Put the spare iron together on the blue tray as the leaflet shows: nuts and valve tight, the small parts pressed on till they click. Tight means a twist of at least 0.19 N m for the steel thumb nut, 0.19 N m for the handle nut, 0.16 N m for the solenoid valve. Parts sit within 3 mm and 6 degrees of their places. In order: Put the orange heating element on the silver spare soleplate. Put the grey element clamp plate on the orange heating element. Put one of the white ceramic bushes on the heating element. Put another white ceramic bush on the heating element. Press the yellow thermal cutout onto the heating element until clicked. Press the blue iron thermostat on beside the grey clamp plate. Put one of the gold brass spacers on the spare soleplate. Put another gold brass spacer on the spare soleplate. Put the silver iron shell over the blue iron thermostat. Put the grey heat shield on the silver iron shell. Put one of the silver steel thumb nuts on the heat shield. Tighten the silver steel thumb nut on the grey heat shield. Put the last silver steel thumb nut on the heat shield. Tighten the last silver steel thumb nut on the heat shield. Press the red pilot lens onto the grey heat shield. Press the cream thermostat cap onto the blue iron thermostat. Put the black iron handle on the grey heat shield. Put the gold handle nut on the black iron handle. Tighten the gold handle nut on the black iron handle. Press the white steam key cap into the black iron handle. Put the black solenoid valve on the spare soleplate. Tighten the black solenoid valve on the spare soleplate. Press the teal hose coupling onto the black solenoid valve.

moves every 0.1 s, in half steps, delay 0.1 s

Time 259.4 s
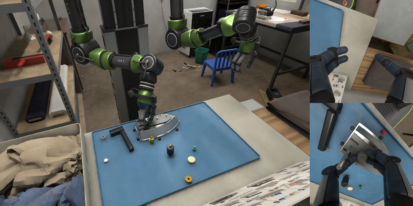C536 R485635400501600501542499591018t500482643i512517645m488517645e416577455 L596600440500600499585500553060t500539637i512462638m488462638e525576489

R498500502500424500500
R498500502500396500500
R498498502500386498500
R498498502500386498500t500500501
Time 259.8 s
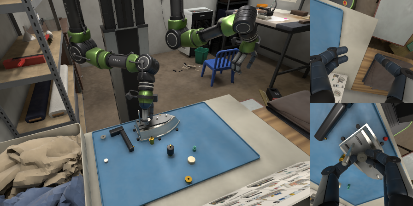C536 R484635400499600502500498600019t500481643i512517645m488517645e409576459 L596600440500600499585500553060t500539637i512462638m488462638e525576489

R500498502498392496500
R502498500498424498500
R502500500498460498500t500501500
Rt500502499
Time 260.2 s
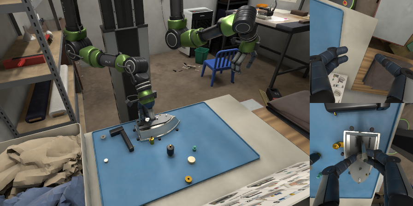C536 R484635399499600501444499583019t500481644i512517645m488517645e405575463 L596600440500600499585500553060t500539637i512462638m488462638e525576489

hold
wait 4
R500498502t500500501i500500501m500501501
Rt500507498i500495499m500495499
Rt500513495i500490497m500490497
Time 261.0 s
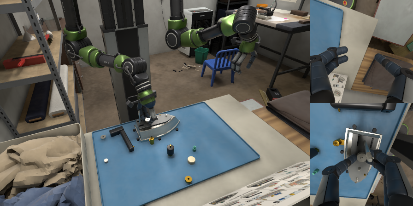C536 R485635399500600501443499582016t500483644i512516645m488516645e405575464 L596600440500600499585500553060t500539637i512462638m488462638e525576489

R500498502500500498500t500514494i500490496
Rt500511496i500492498
Rt500509497i500494498m500494498
Rt500507498i500495499m500495499
